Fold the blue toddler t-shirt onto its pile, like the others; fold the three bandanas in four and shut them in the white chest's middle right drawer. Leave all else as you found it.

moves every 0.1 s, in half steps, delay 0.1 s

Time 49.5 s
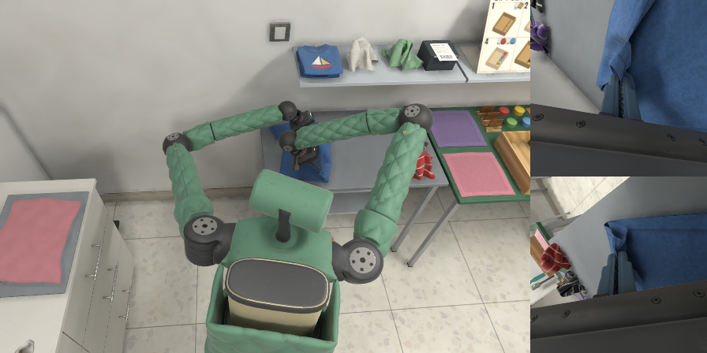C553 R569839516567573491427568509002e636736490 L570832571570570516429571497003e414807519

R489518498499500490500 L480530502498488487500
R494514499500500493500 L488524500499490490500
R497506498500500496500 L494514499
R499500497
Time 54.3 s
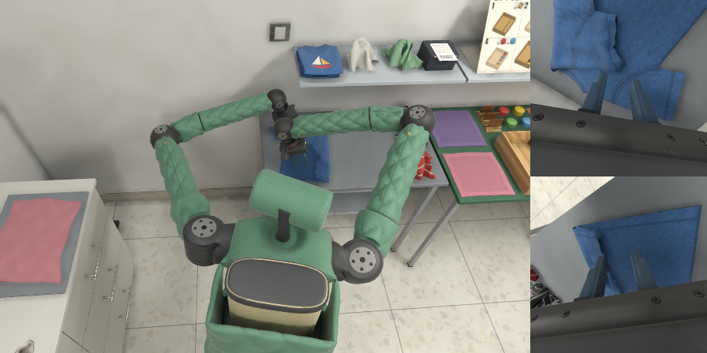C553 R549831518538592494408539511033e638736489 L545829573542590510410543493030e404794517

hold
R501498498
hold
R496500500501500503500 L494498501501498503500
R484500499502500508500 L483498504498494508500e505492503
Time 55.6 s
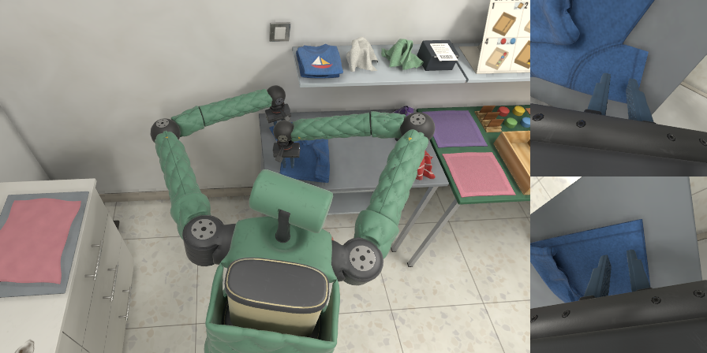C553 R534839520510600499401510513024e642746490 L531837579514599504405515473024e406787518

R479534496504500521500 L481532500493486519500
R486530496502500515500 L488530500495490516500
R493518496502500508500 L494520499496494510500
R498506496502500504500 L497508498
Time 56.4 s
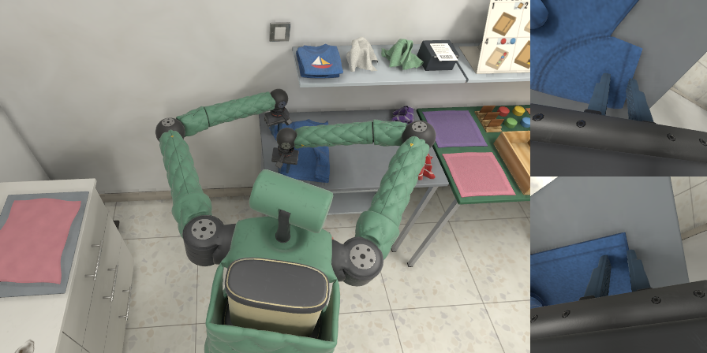C553 R529847519496600502401496513024e646756490 L527845580501600500407501463024e410787520

R503498499 L503498499
R506500499 L504498500
R508500498 L504500500
hold
hold
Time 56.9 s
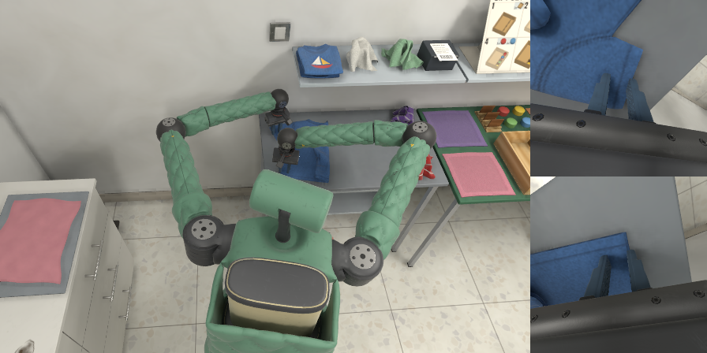C553 R530848519496600502401496513024e647757489 L527846580501600500407501463024e411787520

hold
hold
R499500497 L501500498
R501502498
R501504498 L501502498
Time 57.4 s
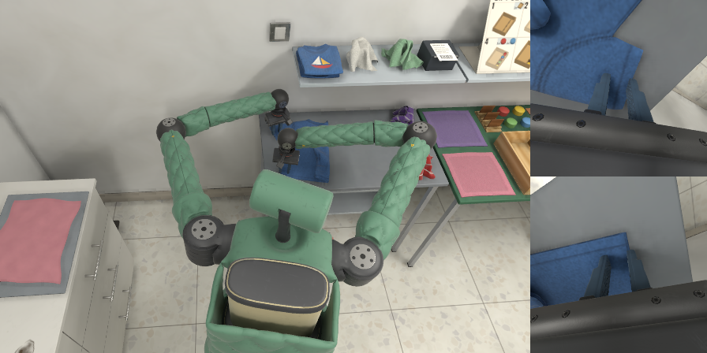C553 R530848519496600502401496513024e647757489 L528846580501600500407501463024e411787520

R501504498
hold
R501504498499500502496 L501502498500500500496
L504504498
R504502498500500500495 L506504499500500500492
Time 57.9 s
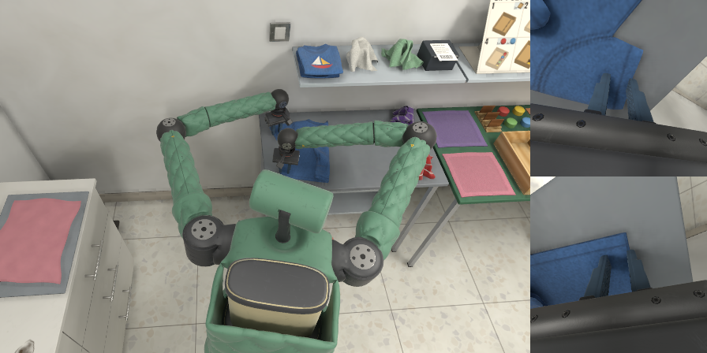C553 R530848519496600501401495513021e647757490 L527846580501600500407501463024e411787520

R507502497 L506502499
R507504497500500500496 L504502500500500500496
L504502500
R507502497500500500496 L504502500500500500496
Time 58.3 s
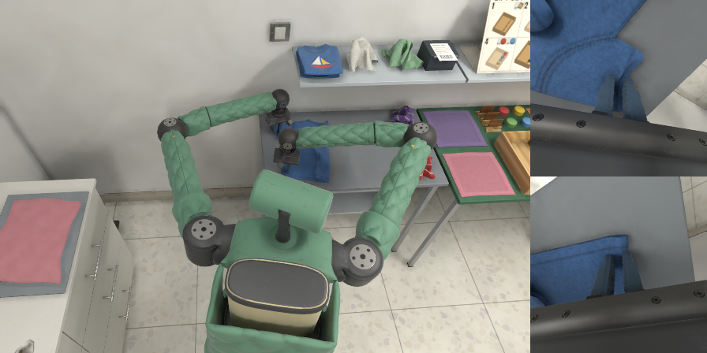C553 R531848519496600501401496513013e648757489 L528846581501600500407500463013e412788521

L504504500
R507504497499500502497 L504502500500500500497
L504502500
R507502497500500500500 L504502500
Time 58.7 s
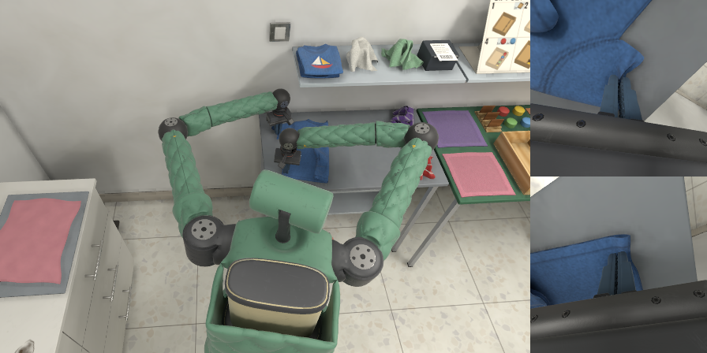C553 R532848519495600501401495513000e649757488 L529846581501600500407500463005e413788521

hold
L503504499
R501504498 L501502498500500500490
hold
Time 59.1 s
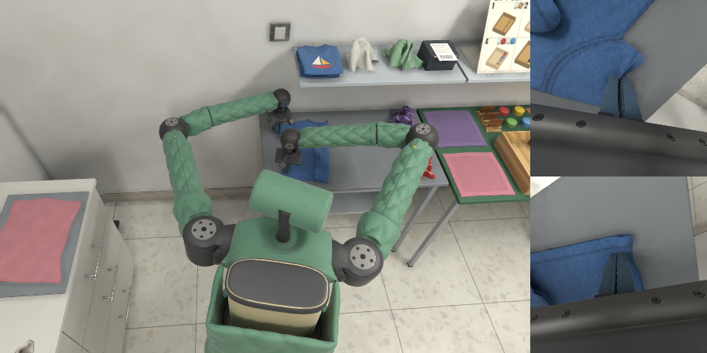C553 R533848519495600501401495513000e649757488 L530846581501600500407500463005e414788521

hold
R501502498 L501504498
hold
hold
R501504498 L501502498
hold
hold
R501502498
L501504498
hold
R501504498
L501502498
hold
hold
R501502498 L501504498
hold
hold
R501504498
L499502497
hold
R501502498 L501504498
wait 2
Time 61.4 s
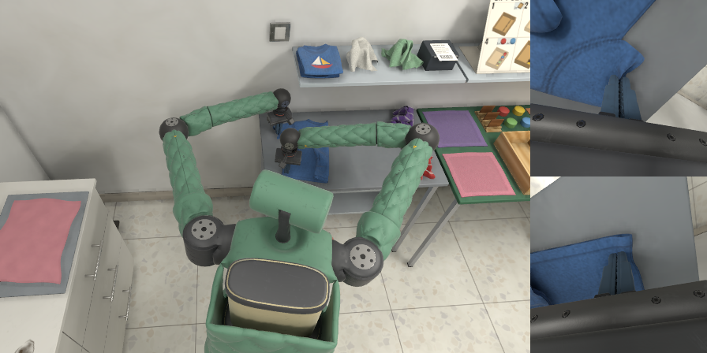C553 R533848519496600501401495513000e649758488 L530846581501600500407500463003e414788521

R501504498
L501502498
hold
hold
R501502498 L499504497
hold
hold
R501504498 L501502498
hold
L501504498
R501502498
hold
R501504498
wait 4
R501502498
hold
R501504498 L499502497
hold
hold
L501504498
R501502498
hold
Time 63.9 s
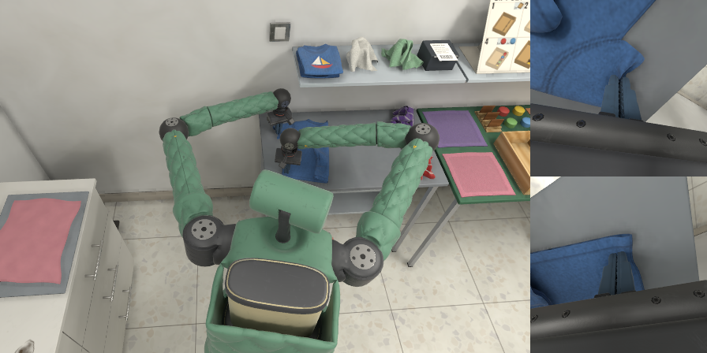C553 R533848519496600501401495513000e649758488 L530846581501600500407500463003e414788521

hold
R501490498
R501484498500500500518
R493484496
R486488496500500500534
R480492497
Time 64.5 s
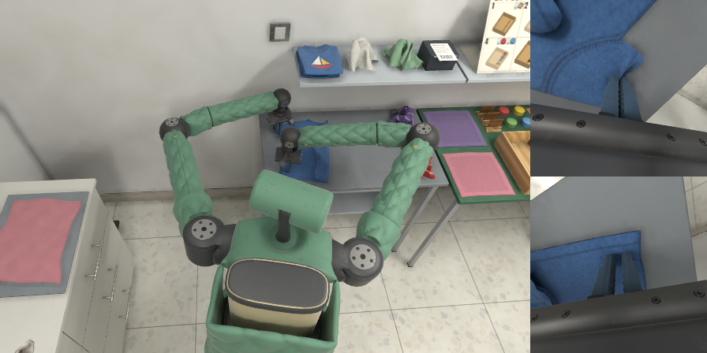C553 R532846519496600501401495513018e649757488 L530846581500600500407500463003e414788521

R480496497
R488498497
hold
hold
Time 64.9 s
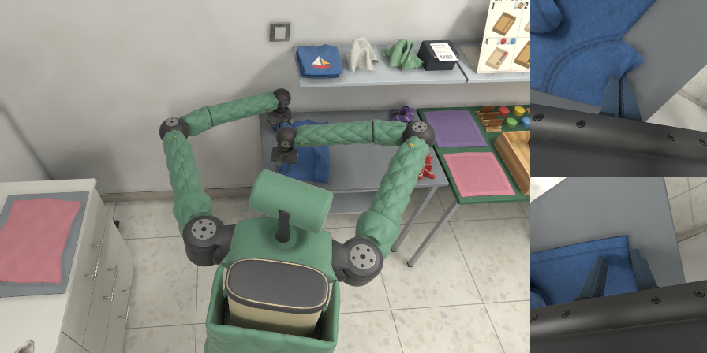C553 R529845519496600501401496513034e646756490 L530846581501600500407500463003e414788521

R499502497501500498500
R497508498500500496505
R497510498500500493500
R497508498500500493496
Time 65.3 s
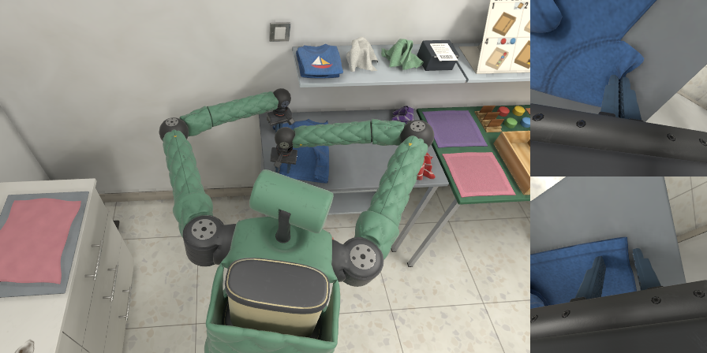C553 R528847519498600501401498513039e645756491 L530846581501600500407500463003e414788521

R497504498
hold
hold
hold
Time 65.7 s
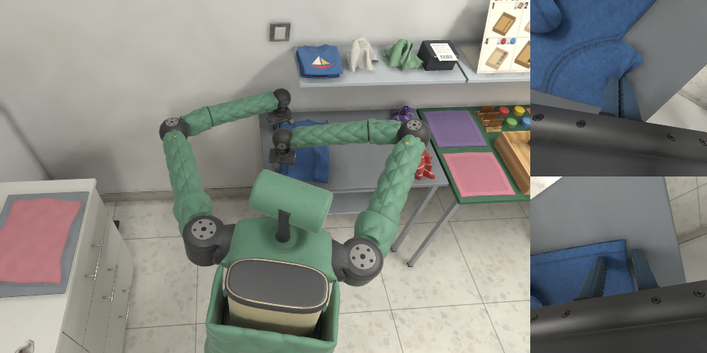C553 R528848519500600501401500513035e642756492 L530846581501600500407500463003e414788521

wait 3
R501500498
hold
R501502498
R501502498
R501502498
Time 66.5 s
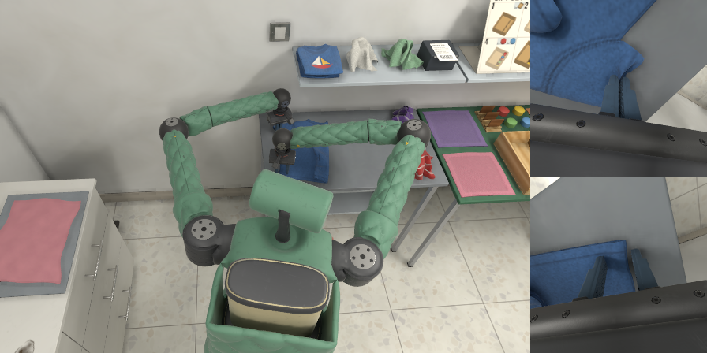C553 R528848519500600501401500513035e642757492 L530846581501600500407500463003e414788521

R503502499500500500497
R504502498
R507502497500500500495
R507502497
R507502497500500500496
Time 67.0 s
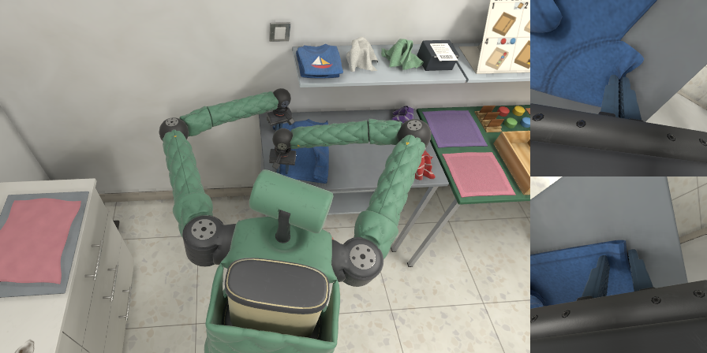C553 R528848519501600501401501513028e643757492 L530846581501600500407500463003e414788521

R507500497
R506502499500500500496
R506502499
R507502497502500501496
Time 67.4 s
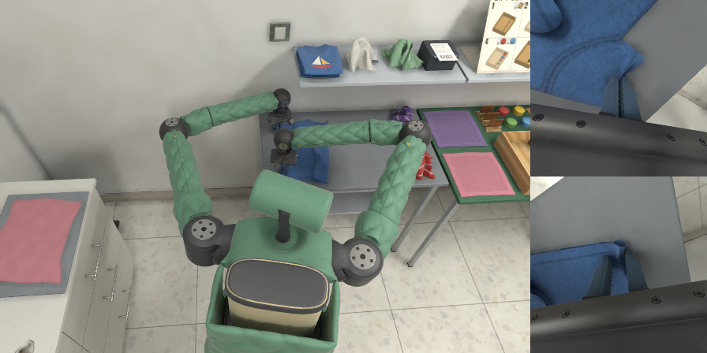C553 R529848519501600501401501513020e643757492 L530846581501600500407500463003e414788521

hold
R505500496500500500496
R507502497
R506502499500500500497
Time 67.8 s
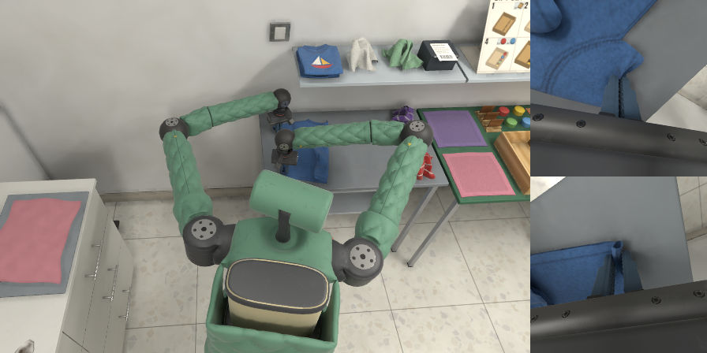C553 R530848518501600501401500513012e644757491 L530846581501600500407500463003e414788521

R506500499
R506502499500500500497
R507502497
hold
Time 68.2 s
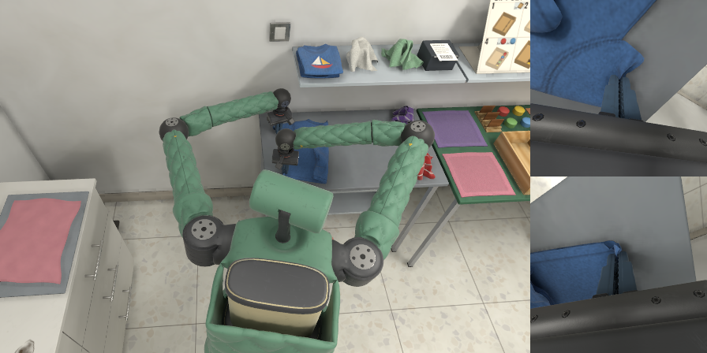C553 R531848518501600501401501513003e645757490 L530846581501600500407500463003e414788521

R504502498
hold
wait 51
R504494498499500497500 L505490496502504497500
R504486498499500494500 L510476495507506493500
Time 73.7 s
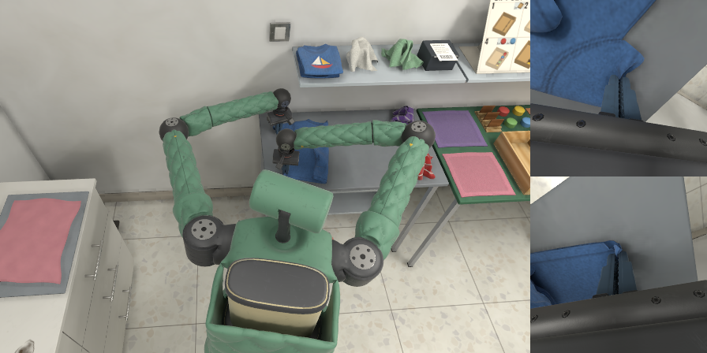C553 R532848518501600501401501513003e646757490 L530846581501600500407501464003e414788521

R506476499498500492500 L519460493512510488500
R509468496497500489500 L526446492513514487500
R512470496498500487500 L530448493514516485500
R512474496499500490500 L535458493513516487500
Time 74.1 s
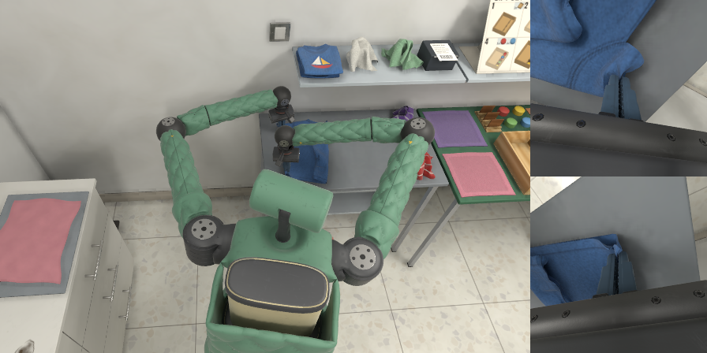C553 R533843518508600499401508513003e644753490 L534837580510599507405511472003e411786520

R513480498499500502500 L536470494508518498500e530490512
R514484499501500514500 L540478492504518512500
R521486496504500521500 L544482490504518521500
R524484496504500524500 L548482490502520523500
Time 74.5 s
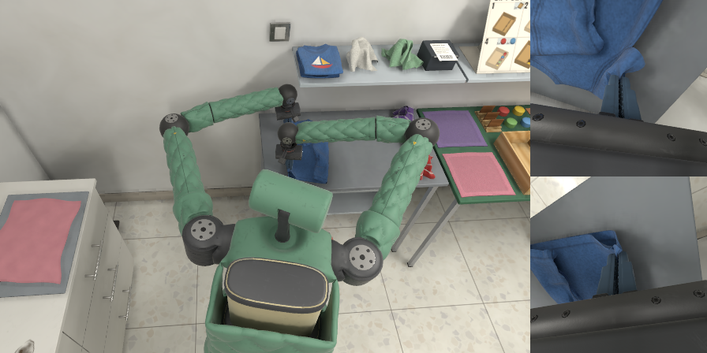C553 R536839518504600499401504513003e647751488 L542832578509599511402511486003e415783522

R525486494503500525500 L548484490502520523500
R525488494503500525500e567532457 L548486490502520523500
R523492493503500525500e565536455 L546492491501520524500
R521494496505500526500e561540455 L542494493501518524500
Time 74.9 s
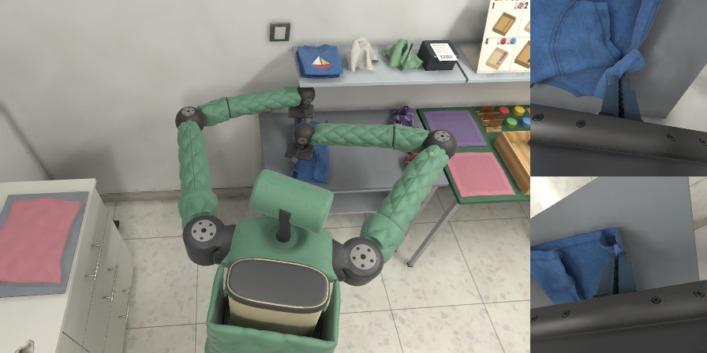C553 R541837517485599502402485513003e662756479 L552830575494599513400493501003e431777526

R518496497505500526500 L538496495504516524500
R515498498505500526500 L535498493504514524500
R508500498501500517500 L520498494502508515500
hold
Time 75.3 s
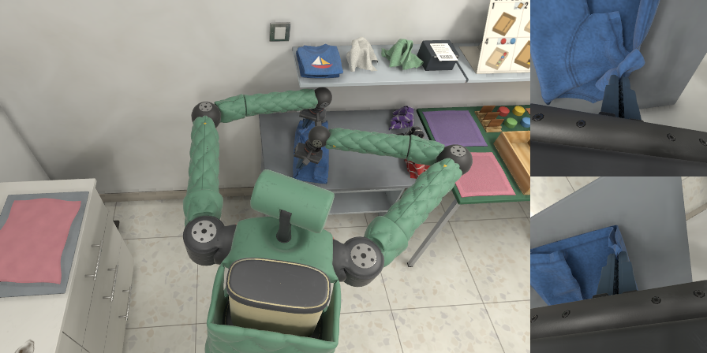C553 R546837517466594505407466512003e675764468 L561831573478596516404476512003e446772528

R494498499500500500500
hold
hold
hold
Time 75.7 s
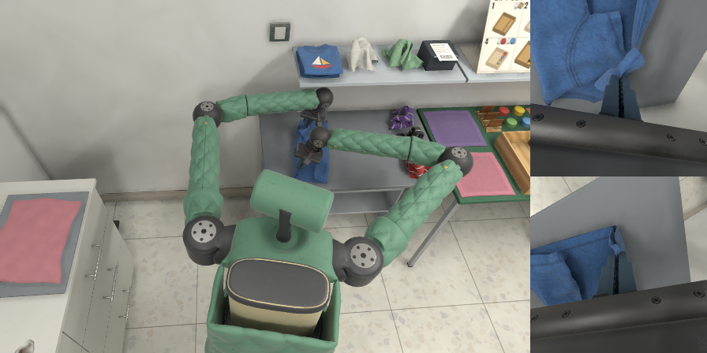C553 R545837517466594505407465512003e676765467 L561831573478596516404476512003e448772528

hold
hold
R504500498502500513500 L512500496502506513500e546494502
R511502497504500524500 L528502493504510524500e576488502
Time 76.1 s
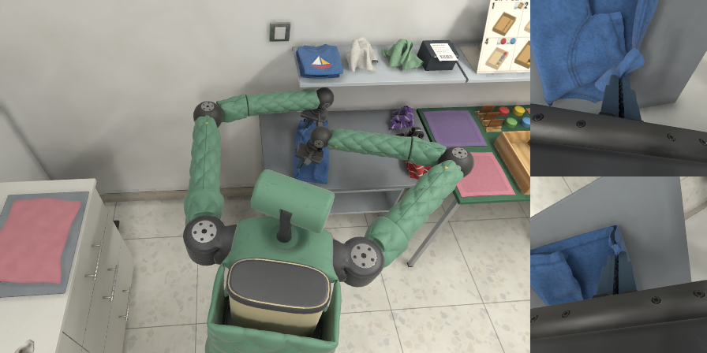C553 R545837517464593505407464512003e676765467 L561831573477596517404474512003e448772528

R519504495505500529500 L539504491505512526500e584490500
R517504496504500531500 L535506493505514526500e584488498
R514504497504500531500 L532508494504514528500e587478492
R511504497504500528500 L529508495503514525500e591470490
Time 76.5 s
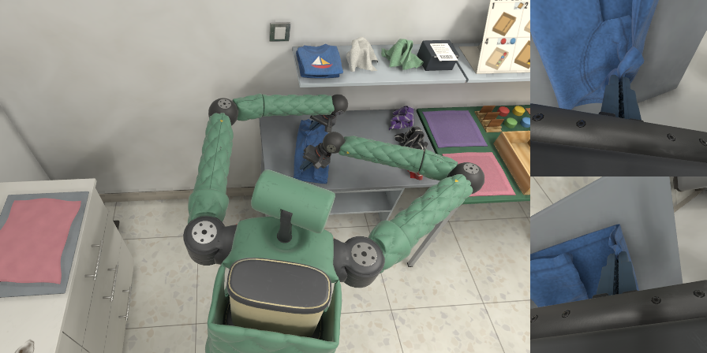C553 R549838516445583508417444510003e686774456 L568834572460589523413455520003e463767528

R513506498505500526500 L529510495505514526500e592462484
R515510498505500526500 L529514492506516525500e593466482
R517514496503500525500 L529522492507518523500e585490484
R514514497502500523500 L525526494506518520500
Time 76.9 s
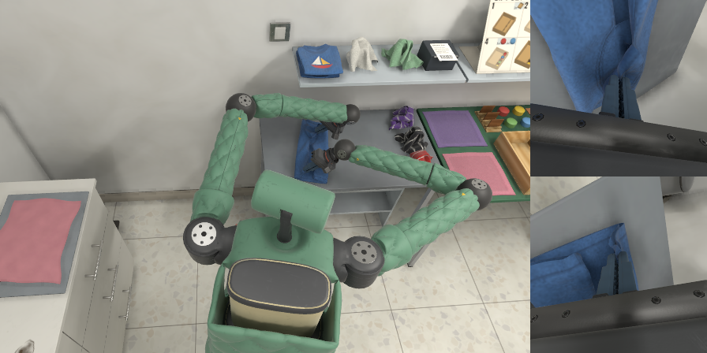C553 R553841516430570511430429508003e694783445 L574838570446578531426438527003e481757525

R510514499503500518500 L518526494506514518500
R507512500503500514500 L513518494503510514500
R501504498502500508500 L508508495
R499500497 L501500498502502501500
